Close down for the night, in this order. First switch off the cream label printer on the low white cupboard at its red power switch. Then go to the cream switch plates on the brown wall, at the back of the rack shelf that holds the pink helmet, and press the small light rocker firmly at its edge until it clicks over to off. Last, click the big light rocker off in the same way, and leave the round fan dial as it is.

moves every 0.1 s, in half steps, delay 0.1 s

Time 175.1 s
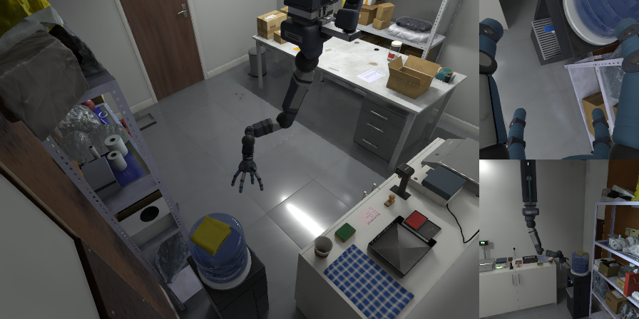C546 R479808495490582443406512533150t500414647i586500647m500586647r414500647e536747558

hold
Rt500508503i496500502m500496502r504500502
Rt500537510i481501507m500481507r519501507
Rt500569507i458503510m500458510r542502510
Rt500590489i447504507m499446507r553503507
Rt500577476i452503502m499452502r548502502
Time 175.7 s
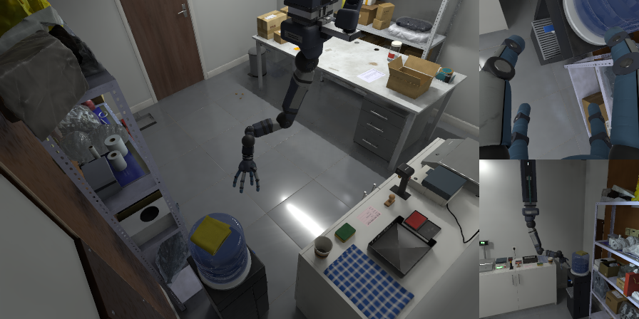C546 R479808495490582443406512533079t500465657i560502655m500560655r440501655e536747558

Rt500544479i470502499r530501499
Ri493501500m500493500r507500500
Rt500506495i498500499m500496499r503500499
Rt500499500i494498491m500489491r505499491
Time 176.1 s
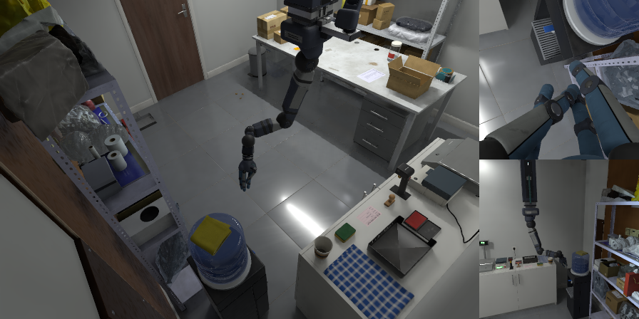C546 R479808495490582443406512533000t500521637i526504656m499530657r474503656e536747558

Rt500490505i489497474m501489473r508498475
Rt500483508i498496459m501492457r501498459
Rt500478511i506497465m501498459r495498465
Rt500483510i510499478m501494468r491499478
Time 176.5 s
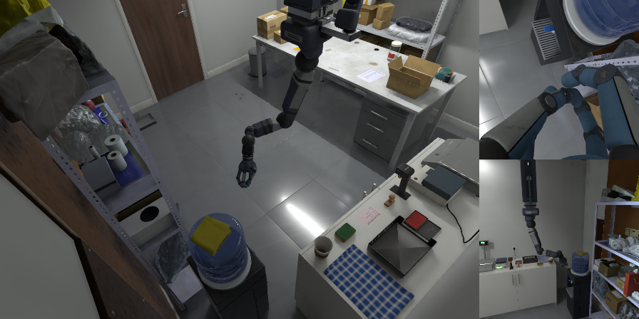C546 R479808495490582443406512533000t500508643i516500618m500521621r483500618e536747558

Rt500492503m500502490
Ri504500496m500502496r497500496
hold
B500503500
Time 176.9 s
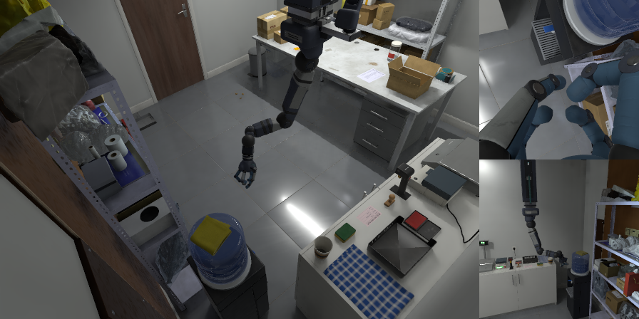C546 R479808495490582443406512533006t500500646i523500609m500522609r478500609e536747558

B499511500
B499522500
B498533500
B497543500
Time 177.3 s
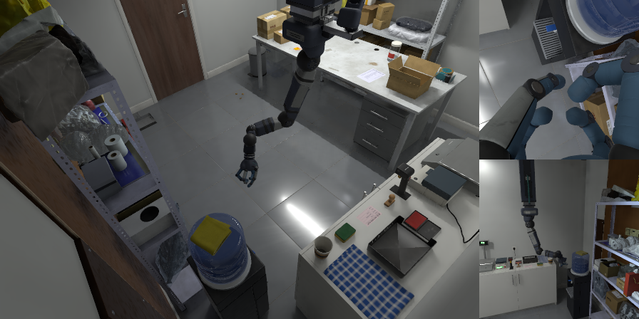C546 R486808501490582443406512533007t500500646i523500608m500523608r477500608e543747563

B497551500
B497557501
B496562501
B496565500
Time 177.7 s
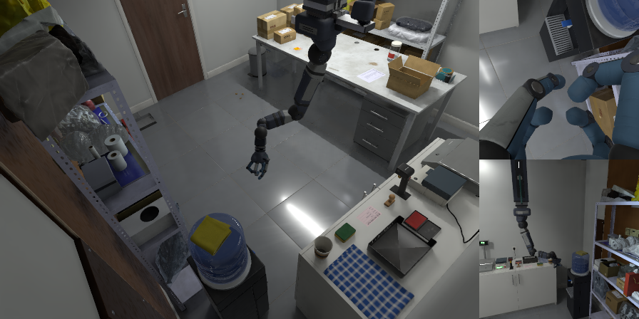C546 R502808514490582443406512533007t500500646i523500608m500523608r477500608e561747579

B496566500
B496565500
B496561500
B496556500
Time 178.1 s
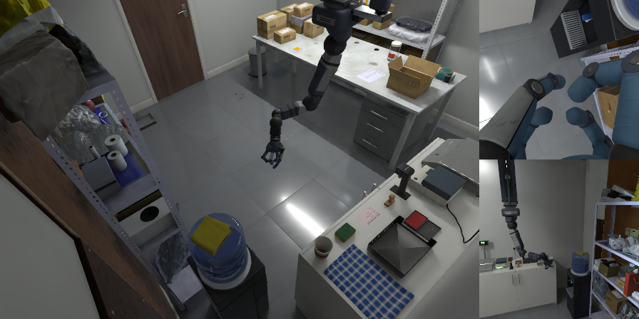C546 R524808533490582443406512533007t500500646i523500608m500523608r477500608e583747598

B497550501
B498542501
B498532500
B498522500
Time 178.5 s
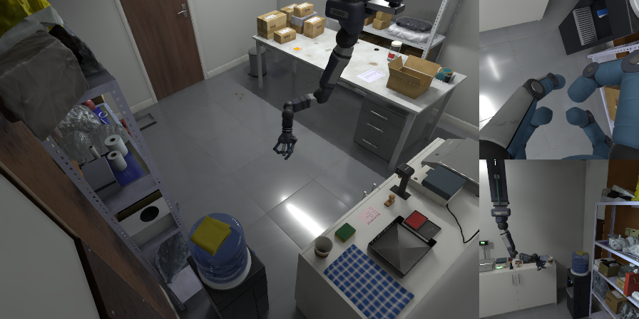C546 R540808547490582443406512533007t500500646i523500608m500523608r477500608e597747610

B499511500
hold
hold
hold
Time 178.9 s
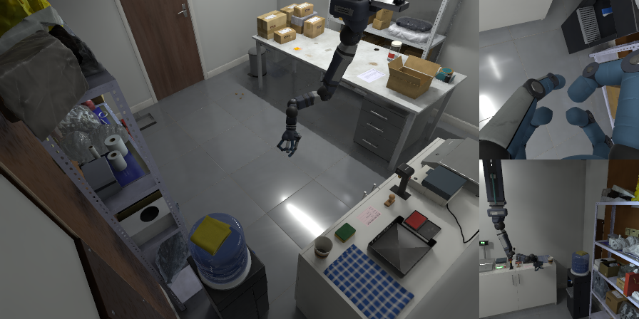C546 R543808550490582443406511533007t500500646i523500608m500523608r477500608e599747612

hold
hold
R500504500
R500518500e500518500
R500534500e500536500
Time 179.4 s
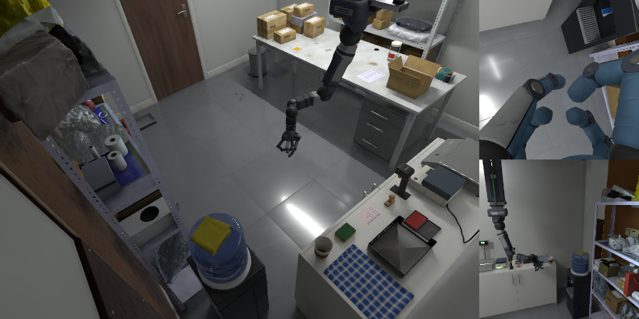C546 R542809550490582443406512533007t500500646i523500608m500523608r477500608e599748612

R500546500e502544501
R500550500e502542501
R502546501e502542501
R500542500e500542500
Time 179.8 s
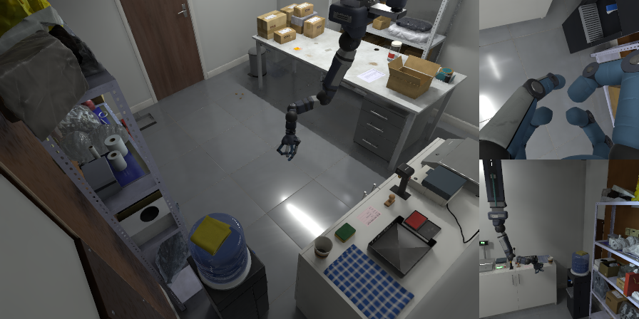C546 R543820550490582443406512533007t500500646i523500608m500523608r477500608e600758612

R500542500e500542500
R500538500e500542500
R500524500e498536499
hold
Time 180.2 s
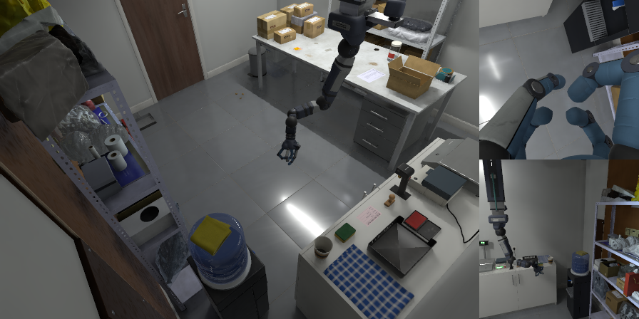C546 R543828550490582443406512533007t500500646i523500608m500523608r477500608e600767612

hold
hold
hold
R500502500
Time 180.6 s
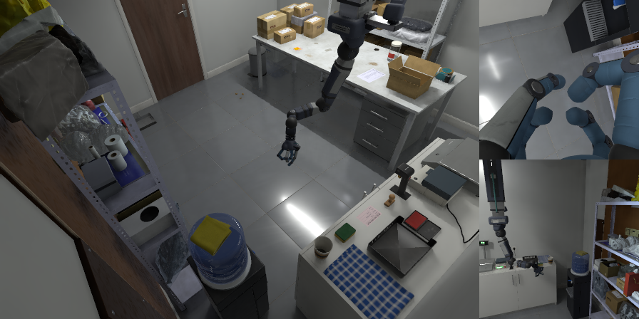C546 R543828550490582443406512533007t500500646i523500608m500523608r477500608e599767612

R509504499499498502500
R527512497500492506500
R553522496501484513500
R578528497501476520500
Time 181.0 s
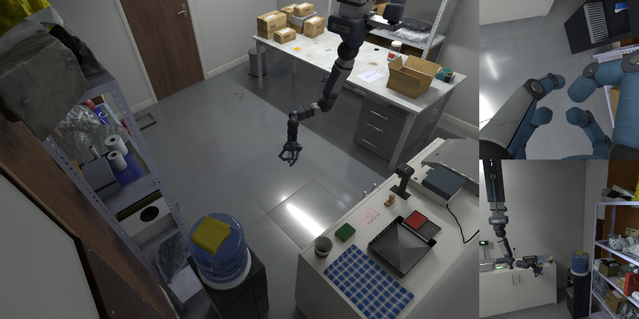C546 R548830549489581443404507527007t500500646i523500608m500523608r477500608e606768613

R599532497502470524500
R610528497503466527500
R617520497503464527500
R618512498503464525500
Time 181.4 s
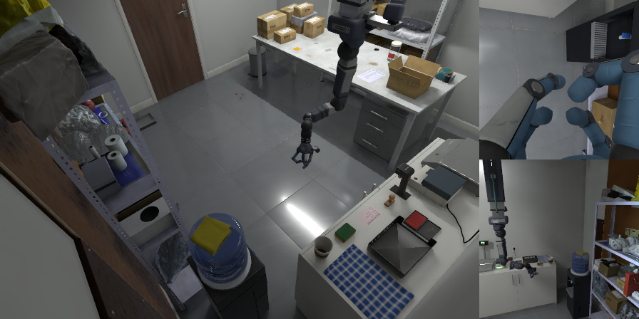C546 R572836549489580441401488502007t500500646i523500608m500523608r477500608e628770618

R618506498504462523500
R618500500506460519500
R617496501506458517500
R616494503505454515500
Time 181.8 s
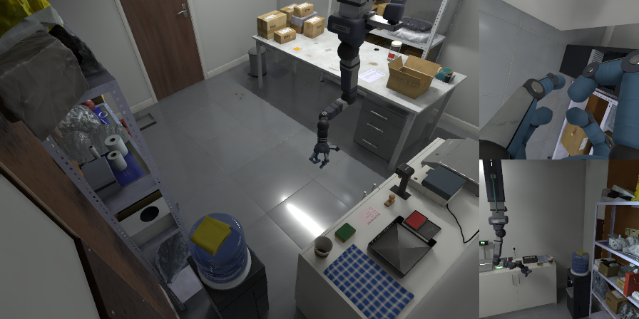C546 R598836549494581442408473472007t500500646i523500608m500523608r477500608e643767631

R616494505503452514500
R617492508502450511500
R617492512503448510500
R615494512503446510500
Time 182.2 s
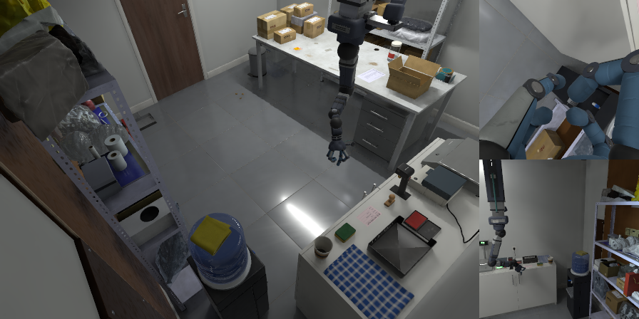C546 R627834552509583446431466436007t500500646i523500608m500523608r477500608e638764646

R617494514501444509500
R618494515501444509500
R618498515499444508500
R620500511497444507500
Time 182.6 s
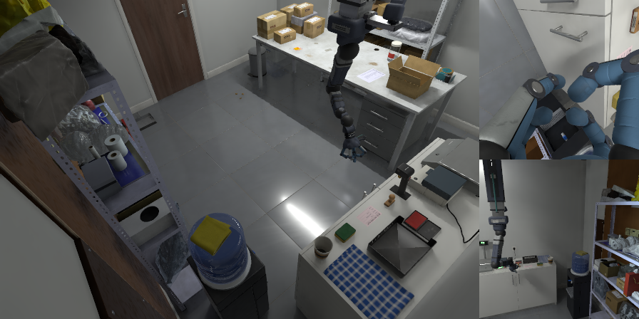C546 R652833555525585453466462414007t500500646i523500608m500523608r477500608e617764647

R621502509496444509500
R622502505493446512500
R620502498488446515500
R616502486485448518500
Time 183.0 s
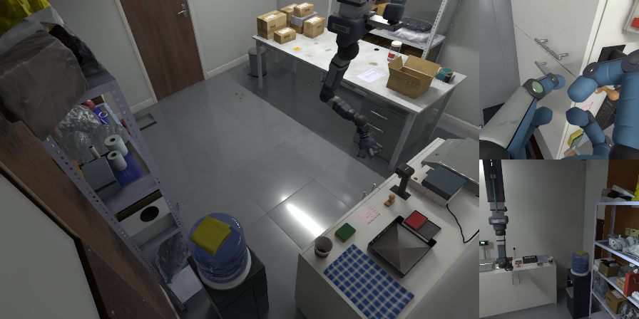C546 R675834556533585458502455411007t500500646i523500608m500523608r477500608e610768631

R610502475481452521500
R598498462481458523500
R578494459481466523500
R557492464484474520500
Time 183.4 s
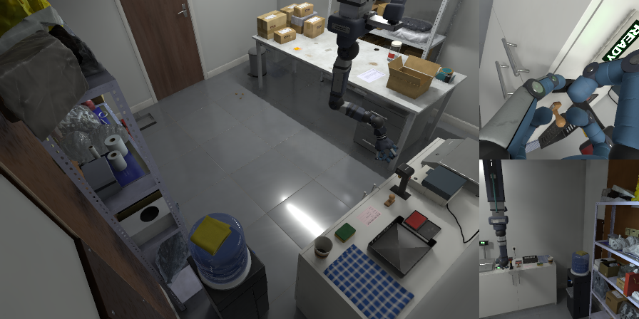C546 R698834548532584456540446426007t500500646i523500608m500523608r477500608e625771616

R534494477490482515500
R515496489
hold
hold
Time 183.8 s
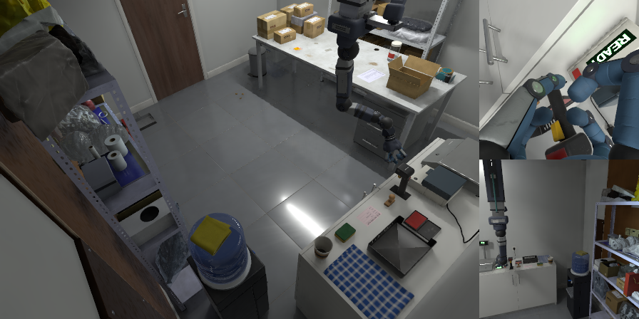C546 R701833545530584455547446430007t500500646i523500608m500523608r477500608e630770613

hold
R507510481500506500500
R516522463500510500500
R526526448498514499500
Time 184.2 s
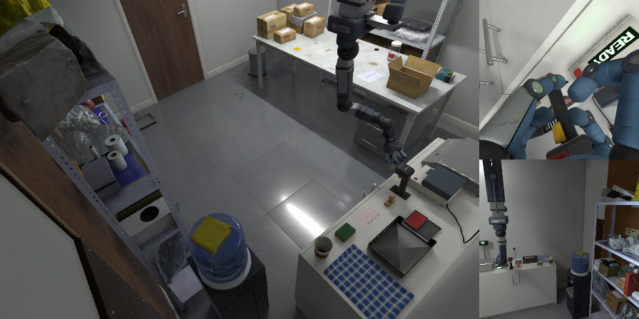C546 R703835541528584454544446428007t500500646i523500608m500523608r477500608e634770610

R528530444500518500500
R530526443500518500500
R526520448500516500500
R522512459500512500500
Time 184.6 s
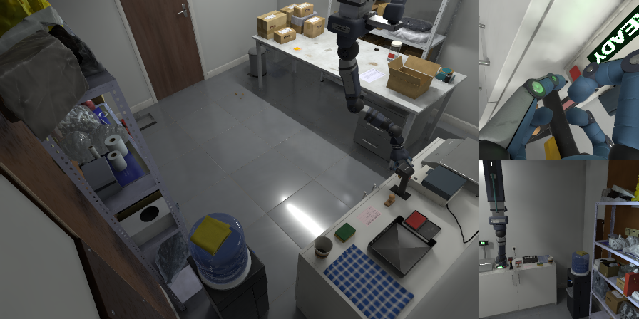C546 R709841528522584450533446423007t500500646i523500608m500523608r477500608e648765601

R520506469500508500500
R517502479
R512500485
R509500488
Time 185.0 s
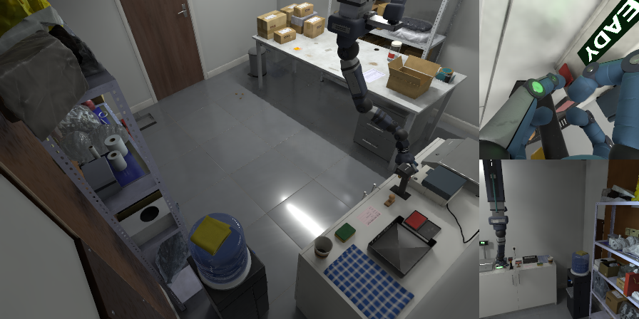C546 R712842524520584449531446422007t500500646i523500608m500523608r477500608e655762595

R505500491
R505498493
Rt500501500
hold
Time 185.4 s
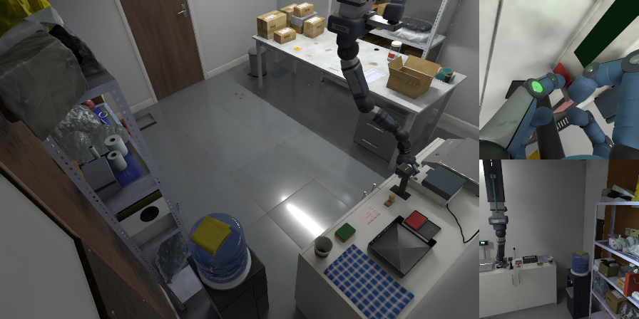C546 R713842523520584450531446422008t500499647i523500608m500523608r477500608e656761594

hold
R489498513500494500500t500501500
R473496532500486500500
R452494553502480501500
R448484557502476501500
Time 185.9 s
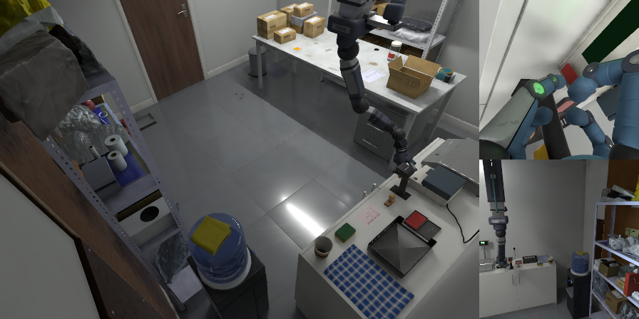C546 R706840531526585453540447426007t500500647i523500608m500523608r477500608e646766601

R441478559502476501500
R441474559502474501500
R443474553502476501500
R451474546502478501500
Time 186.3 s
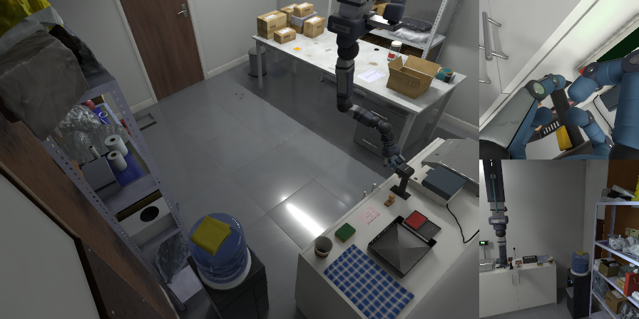C546 R695835542532585459552448432007t500500647i523500608m500523608r477500608e628770613

R462480537502482501500
R473486526500488500500
R487492512500494500500
hold
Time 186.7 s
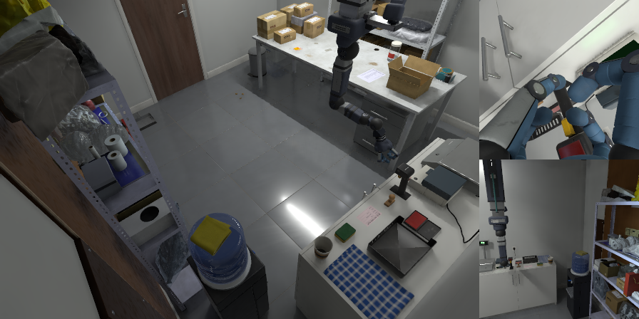C546 R689832548536586463559448438007t500500647i523500608m500523608r477500608e621770620

hold
hold
B500499500
B498496499
B494491496
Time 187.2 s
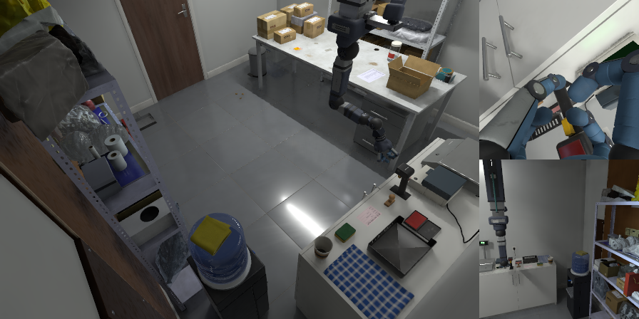C546 R689832548536586463559448438007t500500647i523500608m500523608r477500608e620770619

R497500501 B489484493
B485477491
B482470489
B478465486
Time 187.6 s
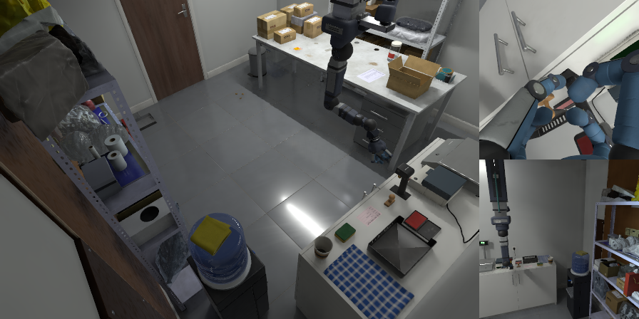C546 R676832545535586462557448436007t500500647i523500608m500523608r477500608e609770619

B474460484
B471455482
B468450480
B466447479
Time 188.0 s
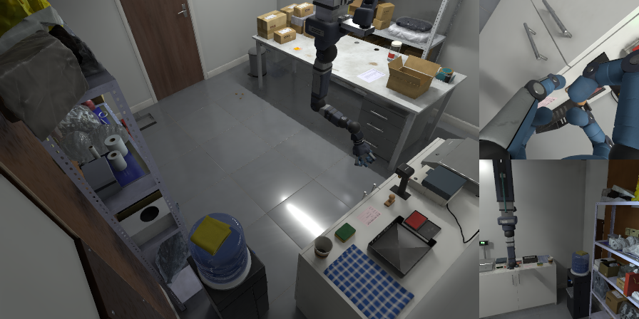C546 R648832541532586460553448433007t500500647i523500608m500523608r477500608e586770618

B464445478
B463443477
B462442476
B462441476
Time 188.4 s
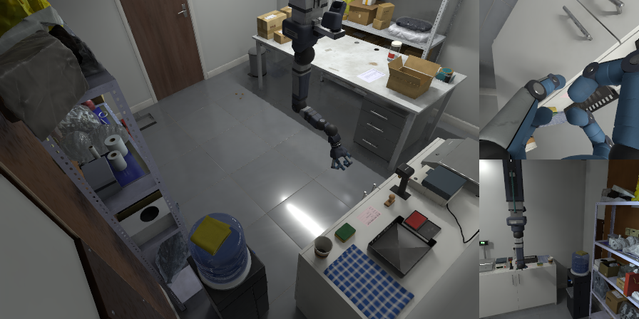C546 R613832537529586458548448429007t500500647i523500608m500523608r477500608e557770619

B462441477
B463442477
B464445478
B466447479
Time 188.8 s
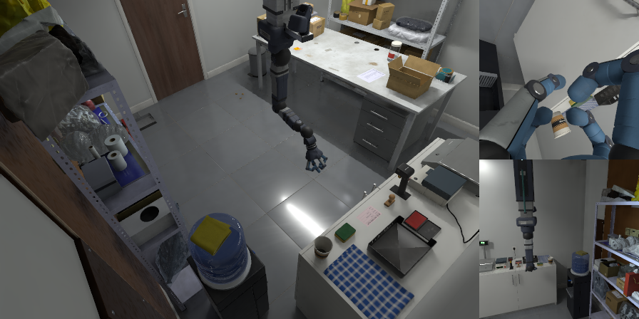C546 R577832536526586456543448426007t500500647i523500608m500523608r477500608e527770621

B468450480
B470454481
B473459483
B477464486
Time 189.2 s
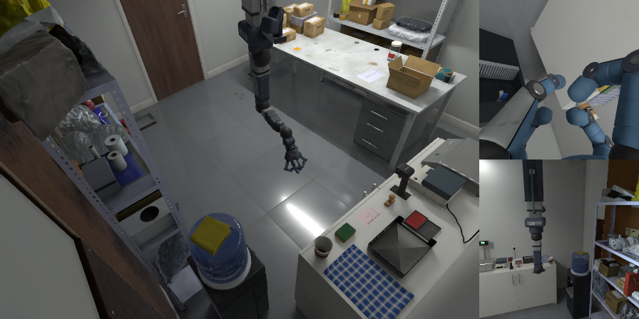C546 R545832538524586454539448424007t500500647i523500608m500523608r477500608e503770625

B481469488
B485475490
B488482493
B492489495
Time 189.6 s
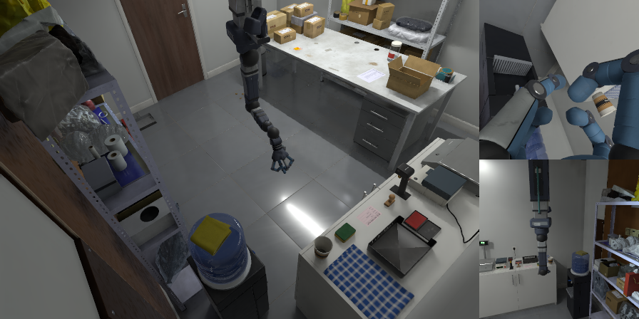C546 R532832539522586454537448423007t500500647i523500608m500523608r477500608e490770628

B497495498
hold
hold
hold
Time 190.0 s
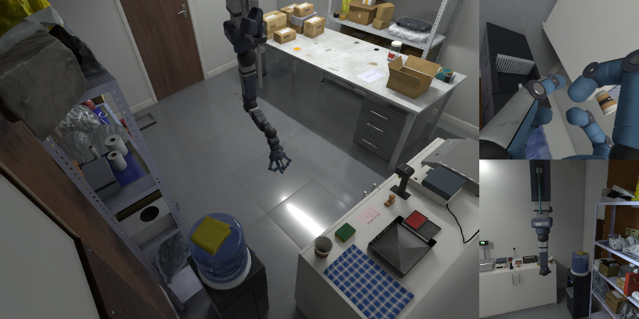C546 R531832539522586453536448422007t500500647i523500608m500523608r477500608e489770628

hold
R493488478498504499500
R485476456496510499500
R473462430494514498500
R463452416494518498500
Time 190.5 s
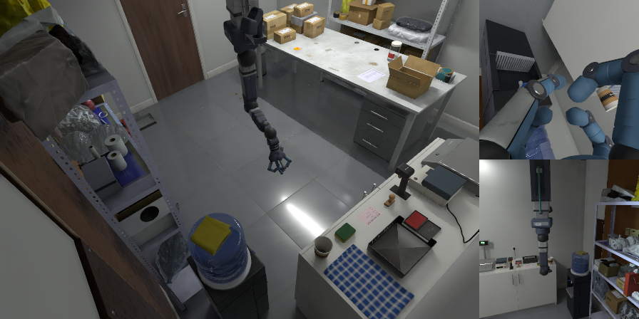C546 R529828532521585451532447422007t500500647i523500608m500523608r477500608e491771624

R452442405493520497500
R445438407492522499500
R435436411492522499500
R431434416492522499500
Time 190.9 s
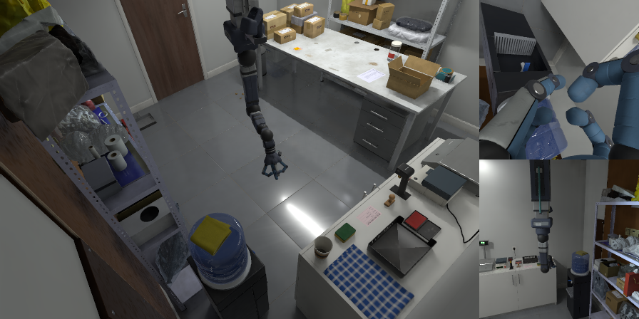C546 R518815512514581444519442421007t500500647i523500608m500523608r477500608e493769611

R425432422492520499500
R424432429492520499500
R418430435493520502500
R414430440493520502500
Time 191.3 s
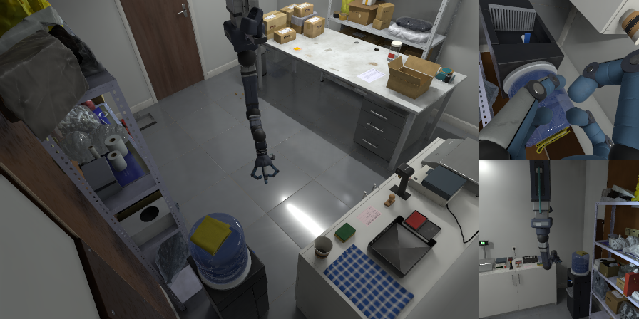C546 R501800495506578437506437423007t500500647i523500608m500523608r477500608e492766598

R409428446492520499500
R406428454492520499500
R404428459493520502500
R402426465493520502500
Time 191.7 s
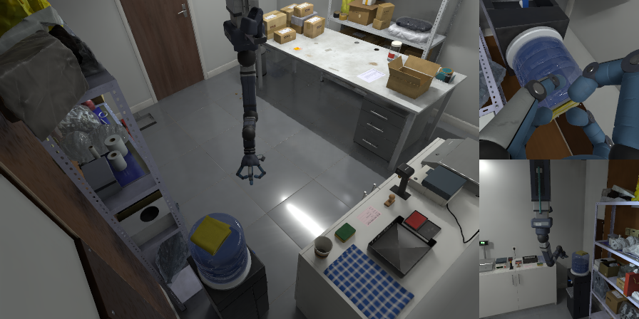C546 R481784483496574433495433426007t500500647i523500608m500523608r477500608e487761586

R401426473493518502500
R397426478493518502500
R398424483493518502500
R397424489493518502500
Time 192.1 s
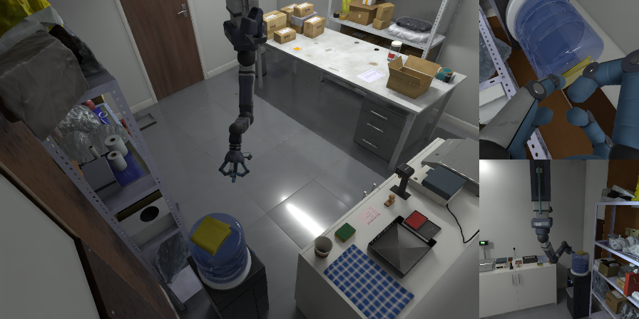C546 R459768477486570430486429431007t500500647i523500608m500523608r477500608e479755577

R396424497493518502500
R395424505493518502500
R398422511492518503500
R398422515492518503500
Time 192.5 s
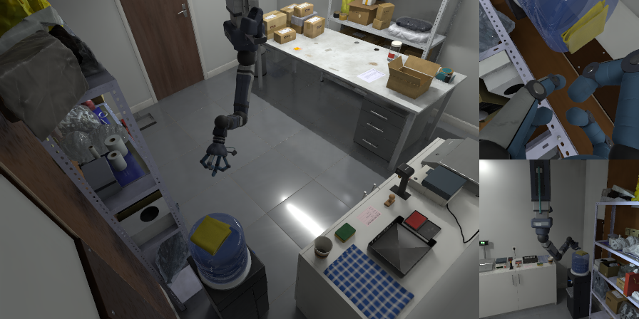C546 R437751476475566429477425438007t500500647i523500608m500523608r477500608e470748571

R398422521495518502500
R400422526495518502500
R404422532494518504500
R407424537494518504500
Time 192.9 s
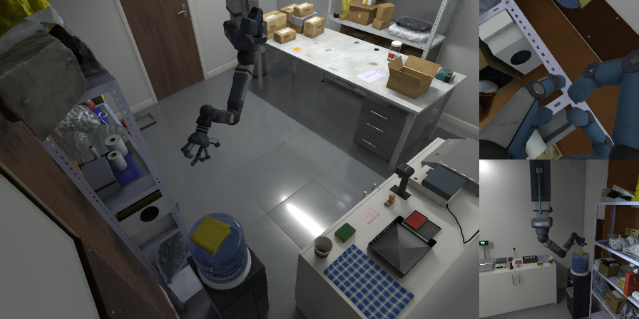C546 R415734481464562431471422445007t500500647i523500608m500523608r477500608e459740567

R409422543494518504500
R412422546494518504500
R414422551494518504500
R417422556494518504500
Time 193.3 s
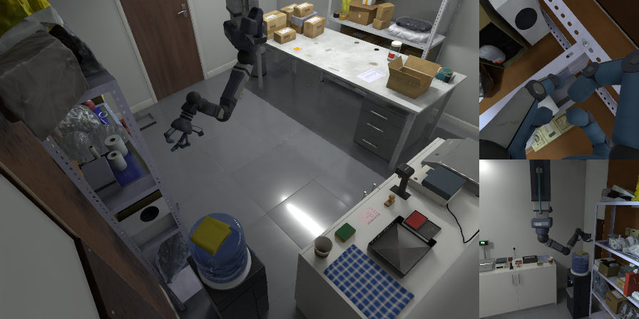C546 R395716491453558433467419453007t500500647i523500608m500523608r477500608e448731566

R421422562496518505500
R427420564496518505500
R429422569496518505500
R434422573496518505500
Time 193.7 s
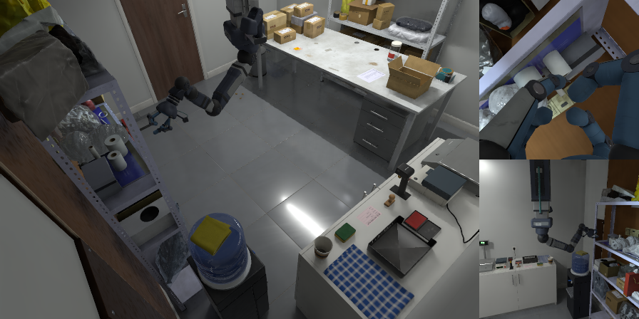C546 R376697506442553439463415461007t500500647i523500608m500523608r477500608e436721569

R440424574496518505500
R448430570496516505500
R458444559496514505500
R473460543497510503500
